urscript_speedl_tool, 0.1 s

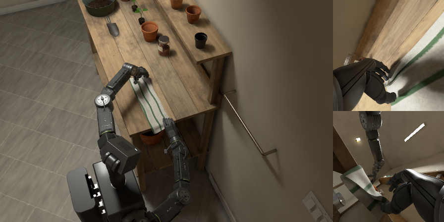R -2 1604 1119, -15 42 89, -37 -86 35, 42, tips 7 14 104, 17 76 106, 4 61 105, -11 62 102, -23 62 92. L -165 1602 1482, -15 96 25, -86 0 -52, 42, tips 7 -14 103, 18 -76 105, 4 -61 105, -10 -61 103, -23 -63 92. Camera 1623, 0 80 60, 100 0 0

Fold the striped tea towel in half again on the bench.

speedl(in_tool([0.001, -0.015, -0.017, 0.00, 0.00, 0.00]), a=5) # right
rq_move(124) # right
set_thumb([0.000, 0.000, 0.000]) # right
set_index([0.000, 0.000, 0.000]) # right
set_middle([0.000, 0.000, 0.000]) # right
set_ring([0.000, 0.000, 0.000]) # right
set_little([0.000, 0.000, 0.000]) # right
speedl(in_tool([-0.004, -0.005, -0.013, 0.00, 0.00, 0.00]), a=5) # left
rq_move(123) # left
set_thumb([0.000, 0.000, 0.000]) # left
set_index([0.000, 0.000, 0.000]) # left
set_middle([0.000, 0.000, 0.000]) # left
set_ring([0.000, 0.000, 0.000]) # left
set_little([0.000, 0.000, 0.000]) # left
